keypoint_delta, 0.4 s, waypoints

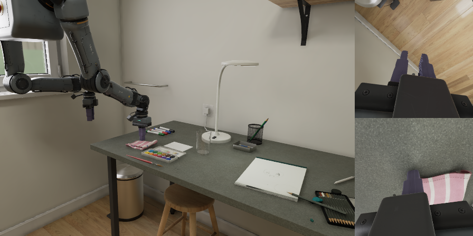R -188 434 1319, 1 100 0, 91 -1 -42, 0. L -513 355 1446, 0 100 0, -1 0 -100, 24. Base. Camera 1199, 0 23 97, 100 -1 0

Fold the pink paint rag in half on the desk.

R493503501493500503501500498 L500500500 B500500500
